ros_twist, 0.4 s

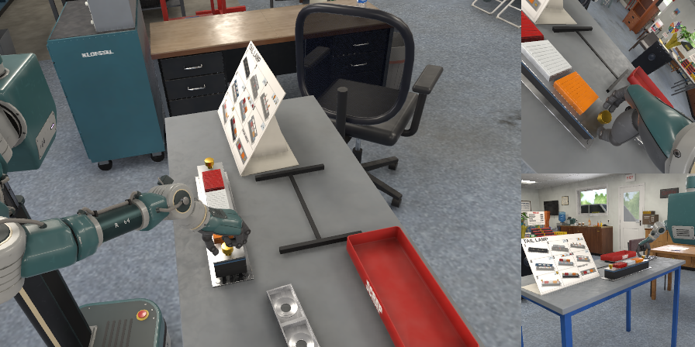R 511 -210 92, 0 -1 -100, 92 39 0, 38, tips 15 20 124, 24 73 126, 6 74 125, -10 40 66, -21 39 59. Base. Camera 569 -887 828, 4 78 -62, 99 -9 -5

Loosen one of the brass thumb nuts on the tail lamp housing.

twist: {linear: {x: 0.003, y: 0.003, z: 0.000}, angular: {x: 0.02, y: -0.02, z: -1.69}}
gripper: {position: 0.038}
thumb: {thumb_x: 0.000, thumb_y: 0.000, thumb_z: 0.000}
index: {index_x: 0.000, index_y: 0.000, index_z: 0.000}
middle: {middle_x: 0.000, middle_y: 0.000, middle_z: 0.000}
ring: {ring_x: 0.000, ring_y: 0.000, ring_z: 0.000}
little: {little_x: 0.000, little_y: 0.000, little_z: 0.000}
cmd_vel: {linear: {x: 0.000, y: 0.000}, angular: {z: 0.000}}
